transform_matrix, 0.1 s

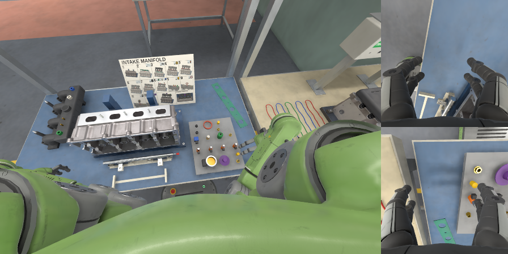R 265 -377 66, 0 0 -100, 0 100 0, 126, tips 18 -74 147, 18 74 147, -18 74 147, -18 -74 147. L 231 570 68, 0 0 -100, 96 27 0, 88, tips 18 52 147, 18 -52 147, -18 -52 147, -18 52 147. Base. Camera 93 -8 748, 45 -7 -89, -14 -99 0
right matrix: -1.000 -0.005 -0.002 0.265 -0.005 1.000 -0.001 -0.377 0.002 0.000 -1.000 0.066; gripper: 0.126; thumb: 0.018 -0.074 0.147; index: 0.018 0.074 0.147; middle: -0.018 0.074 0.147; ring: -0.018 -0.074 0.147
left matrix: -0.266 0.964 0.001 0.231 0.964 0.266 -0.003 0.570 -0.003 0.000 -1.000 0.068; gripper: 0.088; thumb: 0.018 0.052 0.147; index: 0.018 -0.052 0.147; middle: -0.018 -0.052 0.147; ring: -0.018 0.052 0.147
base: 0.000 0.000 0.000

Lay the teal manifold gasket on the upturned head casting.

right matrix: -1.000 -0.031 -0.002 0.300 -0.031 1.000 -0.001 -0.374 0.003 -0.001 -1.000 0.069
left matrix: -0.266 0.964 0.000 0.231 0.964 0.266 -0.004 0.570 -0.004 -0.001 -1.000 0.067; ring: -0.018 0.052 0.146
